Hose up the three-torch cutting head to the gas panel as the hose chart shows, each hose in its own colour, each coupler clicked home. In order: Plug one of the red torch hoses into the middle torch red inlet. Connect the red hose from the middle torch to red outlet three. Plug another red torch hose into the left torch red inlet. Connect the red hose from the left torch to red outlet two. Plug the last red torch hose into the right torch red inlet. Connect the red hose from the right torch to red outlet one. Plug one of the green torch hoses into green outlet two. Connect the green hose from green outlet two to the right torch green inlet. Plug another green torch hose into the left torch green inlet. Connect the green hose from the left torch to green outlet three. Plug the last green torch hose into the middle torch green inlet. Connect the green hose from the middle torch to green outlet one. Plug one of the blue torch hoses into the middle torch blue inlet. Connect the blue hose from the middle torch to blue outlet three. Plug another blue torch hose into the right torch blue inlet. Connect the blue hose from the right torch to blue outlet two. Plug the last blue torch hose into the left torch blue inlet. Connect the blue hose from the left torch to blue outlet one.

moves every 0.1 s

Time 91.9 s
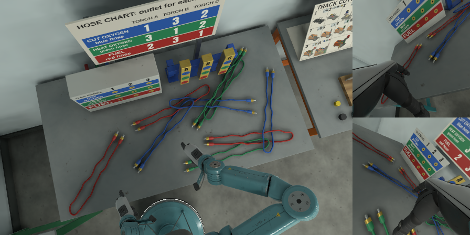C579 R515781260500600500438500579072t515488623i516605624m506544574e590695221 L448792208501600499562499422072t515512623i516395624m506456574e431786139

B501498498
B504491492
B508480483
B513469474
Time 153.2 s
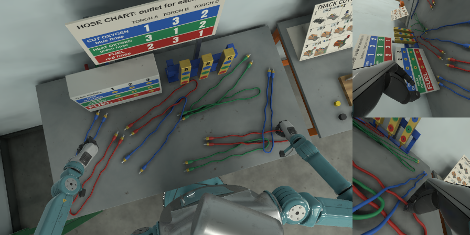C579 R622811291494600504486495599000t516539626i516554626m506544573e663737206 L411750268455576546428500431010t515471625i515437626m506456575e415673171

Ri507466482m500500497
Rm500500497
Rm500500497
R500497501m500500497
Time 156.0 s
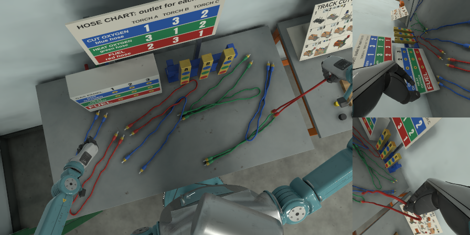C579 R624702320533594496454519587000t516540625i517550625m506545563e650701261 L411750268455576546428500431010t515471625i515437626m506456575e416673171

R480455511511499494500e480474514
R481460508510499494500e484474506
R483468504510499495500e489478501
R488478502509499497500e494487499
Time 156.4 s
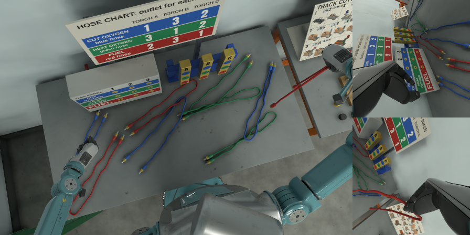C579 R616684324541591512454509588000t516540625i517550625m506545563e643691265 L411751268455576546428500431010t515471625i515437626m506456575e415673171

R492485501507500499500
R496492501505500500500
hold
R500499500
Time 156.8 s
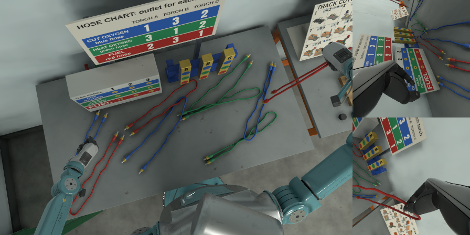C579 R615681325541590518454504589000t516540625i517550625m506545563e642689265 L411750268455576546428500431010t515471625i515437626m506456575e415673171

hold
hold
hold
hold
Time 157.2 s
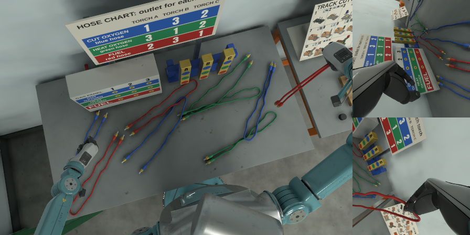C579 R615681325541590518454504589000t516540625i517550625m506545563e642689265 L411750268455576546428500431010t515471625i515437626m506456575e415673171

hold
hold
hold
hold
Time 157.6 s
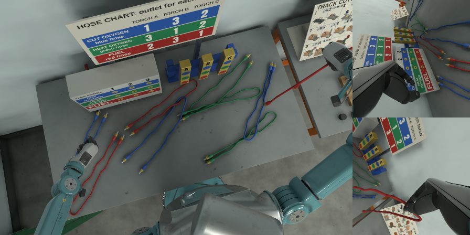C579 R615681325541590518454504589000t516540625i517550625m506545563e642689265 L411750268455576546428500431010t515471625i515437626m506456575e415673171

hold
hold
hold
hold
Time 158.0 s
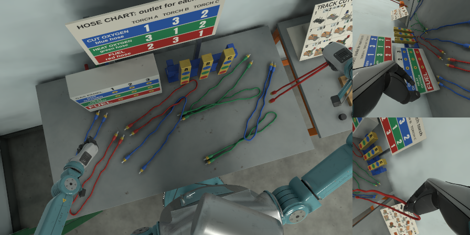C579 R615681325541590518454504589000t516540625i517550625m506545563e642689265 L411750268455576546428500431010t515471625i515437626m506456575e415673171

hold
hold
hold
hold
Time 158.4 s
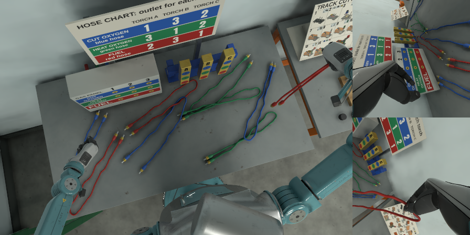C579 R615681325541590518454504589000t516540625i517550625m506545563e642689265 L411750268455576546428500431010t515471625i515437626m506456575e415673171

hold
hold
hold
hold
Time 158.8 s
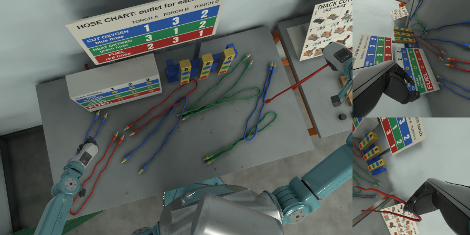C579 R615681325541590518454504589000t516540625i517550625m506545563e642689265 L411750268455576546428500431010t515471625i515437626m506456575e415673171

hold
hold
hold
hold
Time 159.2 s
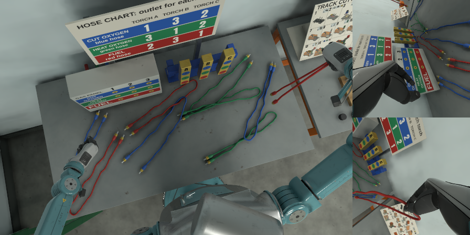C579 R615681325541590518454504589000t516540625i517550625m506545563e642689265 L411750268455576546428500431010t515471625i515437626m506456575e415673171

hold
hold
hold
hold
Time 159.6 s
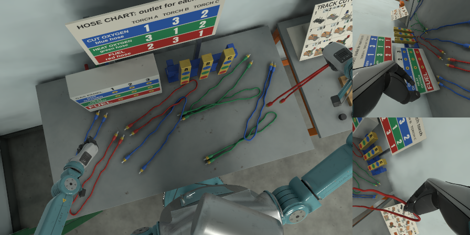C579 R615681325541590518454504589000t516540625i517550625m506545563e642689265 L411750268455576546428500431010t515471625i515437626m506456575e415673171

hold
hold
hold
hold
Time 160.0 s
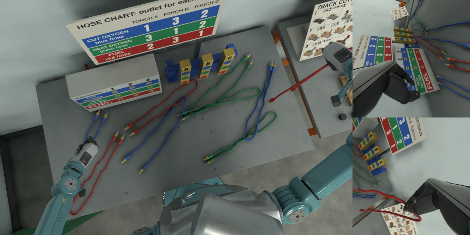C579 R615681325541590518454504589000t516540625i517550625m506545563e642689265 L411750268455576546428500431010t515471625i515437626m506456575e415673171

hold
hold
hold
R499500500
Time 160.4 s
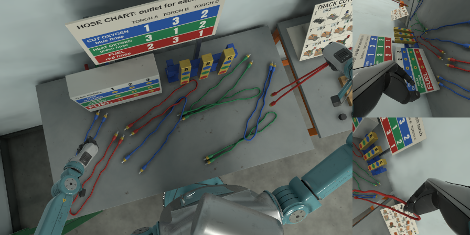C579 R615681325541590518454504589000t516540625i517550625m506545563e642689265 L411750268455576546428500431010t515471625i515437626m506456575e415673171

R495499500501500500500
R488498499502500501500
R475497498503500502500
R464496496503501502500
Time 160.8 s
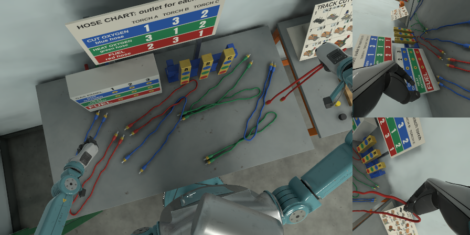C579 R607680324539590520454500589000t516540625i517550625m506545563e641688266 L411750268455576546428500431010t515471625i515437626m506456575e415673171

R455495493503501502500e485484505
R450494492e483478501
R448494492502500502500e479476502
R447495492503501502500e475479505
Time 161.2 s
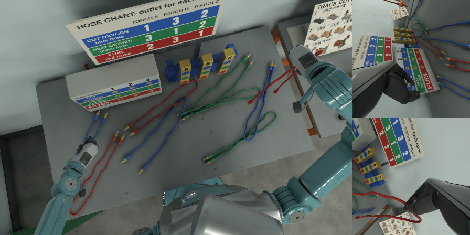C579 R586678321538590523455496589000t516540625i517550625m506545563e633680267 L411750268455576546428500431010t515471625i515437626m506456575e415673171

R446497491503501502500e474479504
R446499489502500502500e472479502
R448501486502500502500e471482503
R449504485502501502500e469486505
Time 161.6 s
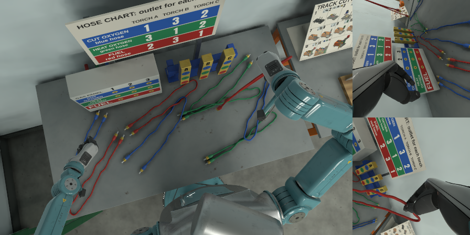C579 R564678316536590526456492590000t516540625i517550625m506545563e621672269 L411750268455576546428500431010t515471625i515437626m506456575e415673171

R450506485502501502500e469483501
R450508484502501501500e468482497
R451509482502501501500e466484497
R451511481501501501500e463489500
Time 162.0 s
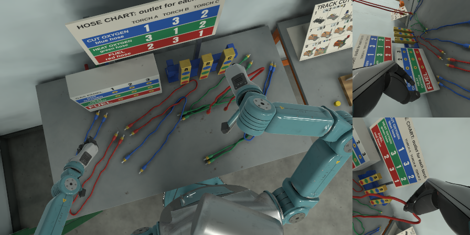C579 R546681310535589527458489590000t516540625i517550625m506545563e607665269 L411750268455576546428500431010t515471625i515437626m506456575e415673171

R452511481501501501500e461491500
R453511480501501501500e460493498
R454513480500501501500e459495497
R455517480500502501500e458496495
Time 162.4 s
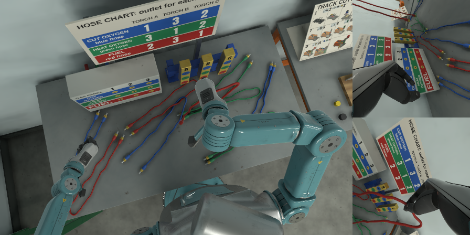C579 R523687301535590527460488591000t516540625i517550625m506545563e590662268 L411750268455576546428500431010t515471625i515437626m506456575e415673171

R457523480499503500500e459494489
R461529481498503499500e460498489
R466535482496504498500e462505494
R473541483495505497500e464515503
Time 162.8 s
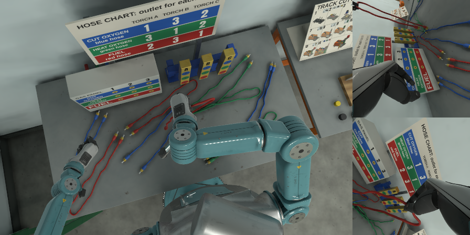C579 R508700293539590522465493593000t516540625i517550625m506545563e573661264 L411750268455576546428500431010t515471625i515437626m506456575e415673171

R483545485494506496500
R493548487493507496500
R504549489492507496500
R512550492491508496500
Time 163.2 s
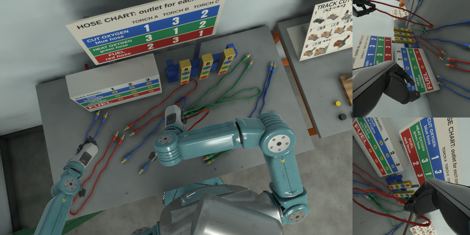C579 R505718287545589510473503596000t516540625i517550625m506545563e563669269 L411750268455576546428500431010t515471625i515437626m506456575e416673171

R519550494491509496500
R522549496491509497500
R524546496491509497500e508513514
R526544497492509497500e509510511
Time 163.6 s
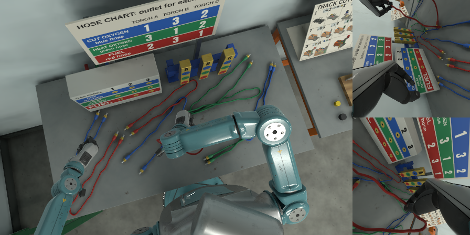C579 R516741284550586491488518598000t516540625i517550625m506545563e565677276 L411750268455576546428500431010t515471625i515437626m506456575e415673171

R528542497493509498500e512513513
R530541497494509498500e515517516
R533540498495509499500e516517515
R535541498497509499500
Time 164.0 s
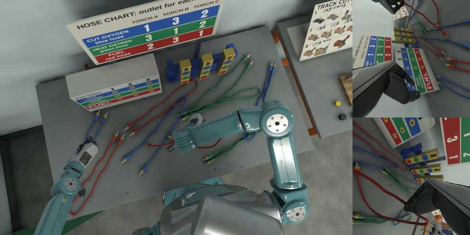C579 R527756283550584479500525597000t516540625i517550625m506545563e571683282 L411750268455576547428500431010t515471625i515437626m506456575e415673171

R537540498499508500500
R538538498500508500500e525522515
R540536497501509500500
R542535497502509499500
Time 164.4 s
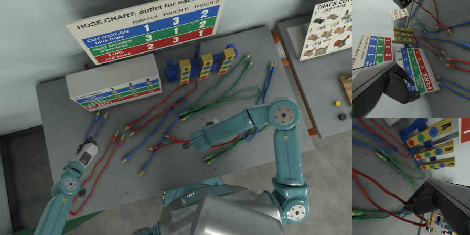C579 R543772281547583472512525596000t516540625i517550625m506545563e581692288 L411750268455577547428500431010t515471625i515437626m506456575e415673171

R540535497502509499500
R538537497502509499500
R538536498504509499500
R539535498505509499500
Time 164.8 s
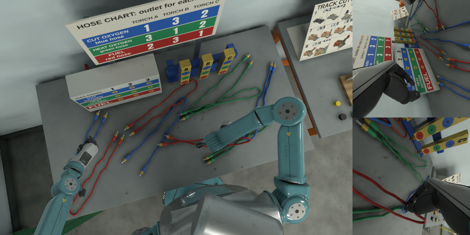C579 R560788280545584469525521594000t516540625i517550625m506545563e590701291 L411750268455577547428500431010t515471625i515437626m506456575e415673171

R539535496505509499500
R537534496505509498500e518528503
R531531497506509498500e517532502
R524527498507509497500e509530501
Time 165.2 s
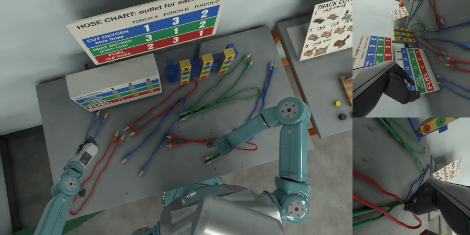C579 R576803279542586470540513591000t516541625i517550625m506545563e598712292 L411751268455576547428500431010t515471625i515437626m506456575e415673171

R515520498507509496500
R507512499507509496500
R502506499
R500502500502502499500
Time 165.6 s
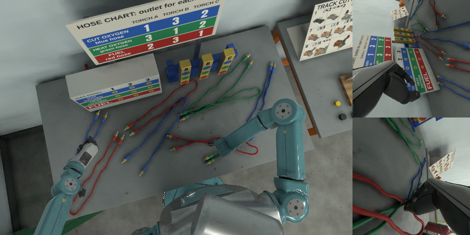C579 R579808278543586472549504587000t516541625i517550625m506545563e597719293 L411750268455577546428500431010t515471625i515437626m506456575e415673171

hold
R500500500
hold
hold
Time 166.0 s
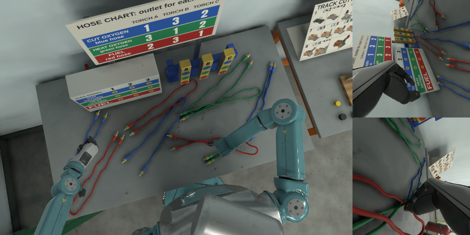C579 R579808278543586473549503587000t516541625i517550625m506545563e596719293 L411750268455576546428500431010t515471625i515437626m506456575e415673171

Rt502523490i503481491m500499502
Rt500500498i499505500m500499507
Rt499482499i498521500m500500508
Rt499477499i498525500m500501507
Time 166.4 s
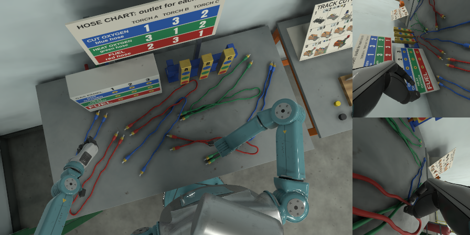C579 R579808278543586473549503587004t515533624i516559625m506544570e596719293 L411750268455576546428500431010t515471625i515437626m506456575e415673171

Rt500477499i498525499m500500506
Rt500489500i499519498m500499504
Rt500497500i499506499
Ri500500501
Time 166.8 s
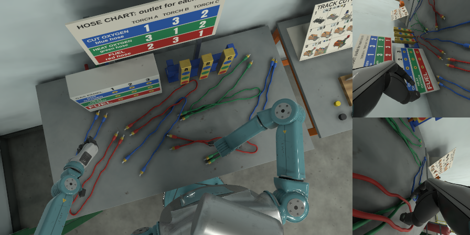C579 R579808278543586473549503587030t515517624i515580624m506544574e596719293 L411750268455576546428500431010t515471625i515437626m506456575e415673171

R498493502i500496501
R495483505t500501500i500496501
R491467507
R488455509i500498500
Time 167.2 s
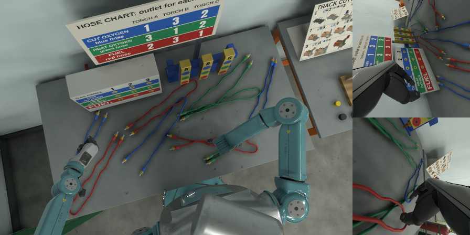C579 R576798281543586473549503587027t515518624i515576625m506544574e597714293 L411750268455576546428500431010t515471625i515437626m506456575e415673171

R490460507e503470497
R493474505e498479497
R496488502e499490499
R498496501
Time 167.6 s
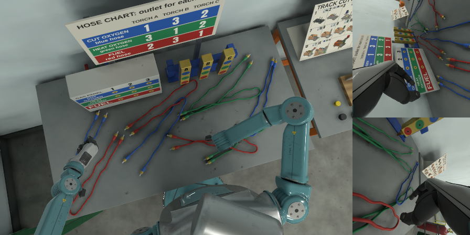C579 R574788282543586473549503587027t515518624i515575625m506544574e598705292 L411751268455576547428500431010t515471625i515437626m506456575e416673171

hold
hold
hold
R502501506502498502500
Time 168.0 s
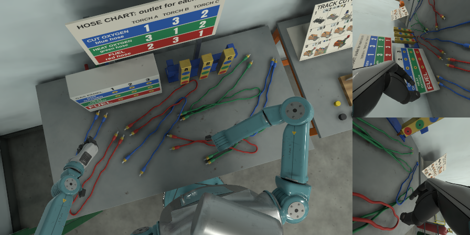C579 R574788283543586473549503587027t515518624i515575625m506544574e598705292 L411750268455576546428500431010t515471625i515437626m506456575e416673171

R504501514504494506500t500506500i500494500
R506501527506490511500t500511500i500489500
R508501541508486515500t500511500i500489500
R511502554509484517500t500501500i500498500e564507481 Le499500500
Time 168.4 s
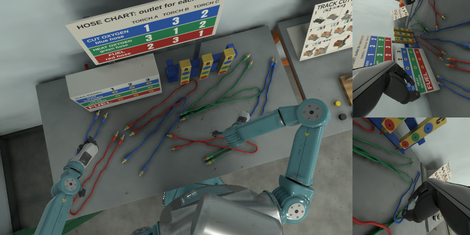C579 R576789297531594487533502594012t515528624i515566625m506543574e610703289 L411750268455576547428500431010t515471625i515437626m506456575e416673171

R513503562509483518500t501511497i502489497m500500498e575524473
R514504564508483519500t500502500i500497500m499500500e572534466
R514505561507483519500m500500501e556527466
R512510550506484519500i499503501m500500501
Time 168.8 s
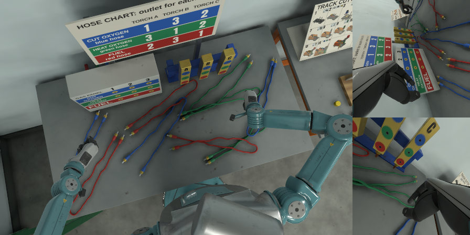C579 R580792323506600501510499599008t515530624i515562625m506543574e637713277 L411750268455576547428500431010t515471625i515437626m506456575e415673171

R509516537505484518500t501510497i502490497m500500499
R506517521504488514500t500501500i500499500m500501500
R503515508502492509500t500505499i500495499m500500499
R500509501501496505500t500510497i501491497m500500497
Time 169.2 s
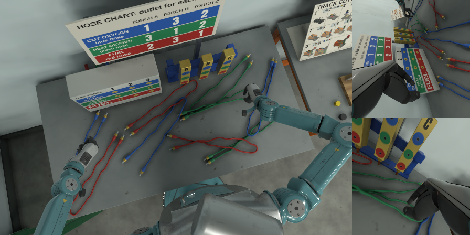C579 R581798330489599504495495600001t516535623i516558624m506544574e644718270 L411750268455576547428500431010t515471625i515437626m506456575e415673171

R500503500t499497501i499503501m500500501
Ri499506502m500500501
hold
Rt500496501
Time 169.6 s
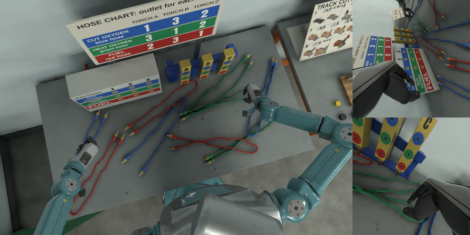C579 R581798330488599504495495600005t515532624i515561625m506544574e645719270 L411750268455576546428500431010t515471625i515437626m506456575e415673171

R501502500
R503505501
R505511501
R507519501
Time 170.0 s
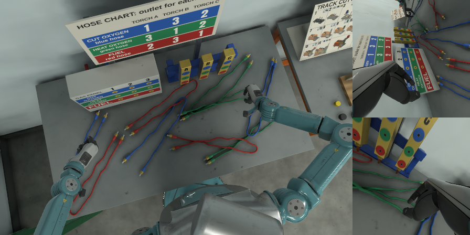C579 R583801330488599504495495600006t515531624i515561625m506544574e645720270 L411750268455576546428500431010t515471625i515437626m506456575e415673171

R507523501
R505523501
R503518501
R502513500
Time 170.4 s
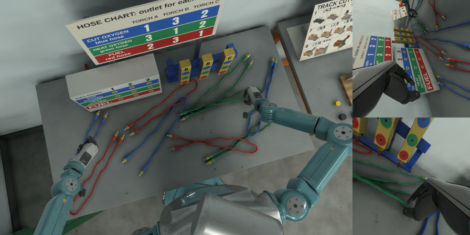C579 R585810331488599504495495600006t515531624i515561625m506544574e644724271 L411750268455577546428500431010t515471625i515437626m506456575e415673171

R501507500
hold
hold
Rt500502500i500497500
Rt500504500i500495500
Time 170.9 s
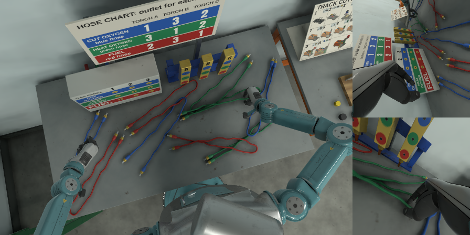C579 R585811331488599504495495600006t515531624i515561626m506544574e644724271 L411750268455576547428500431010t515471625i515437626m506456575e415673171

hold
Rt501505500i501494500
Rt501505500i501494500
Rt500504500i501494500
